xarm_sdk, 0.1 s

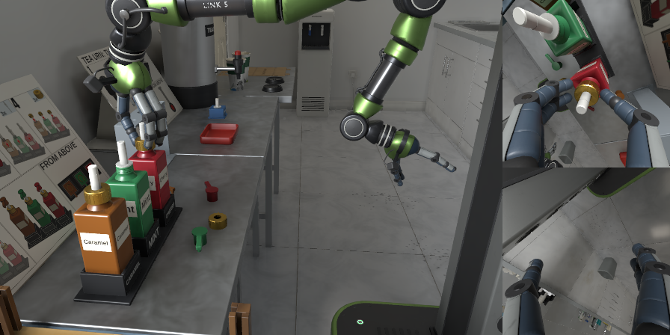R 17 -206 734, -65 -15 -75, 69 -52 -50, 126, tips 0 -75 146, 12 74 147, -12 74 147. L 640 176 956, -16 10 -98, 81 -56 -19, 40, tips 0 29 145, 12 -28 147, -12 -28 147. Base. Camera 348 871 1217, 12 -91 -41, -99 -12 -2
right.set_servo_cartesian([16.8, -205.6, 734.2, -146.1, 26.0, 69.8])
right.set_gripper_position(850)
right.move_thumb(0.0, -74.9, 145.6)
right.move_index(11.5, 73.7, 146.7)
right.move_middle(-11.5, 73.7, 146.7)
left.set_servo_cartesian([639.6, 176.1, 956.5, -169.2, 0.3, 55.6])
left.set_gripper_position(270)
left.move_thumb(0.0, 29.2, 145.4)
left.move_index(11.5, -27.6, 146.6)
left.move_middle(-11.5, -28.2, 146.6)
base.move(0.0, 0.0, 0.0)

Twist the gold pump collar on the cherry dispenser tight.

right.set_servo_cartesian([17.0, -205.6, 734.1, -146.1, 26.1, 69.7])
right.move_index(11.5, 73.6, 146.8)
right.move_middle(-11.5, 73.6, 146.8)
left.set_servo_cartesian([641.3, 174.5, 956.6, -170.2, -0.1, 75.1])
left.set_gripper_position(268)
left.move_thumb(0.0, 29.3, 145.4)
left.move_index(11.5, -27.6, 146.5)
left.move_middle(-11.5, -27.5, 146.5)
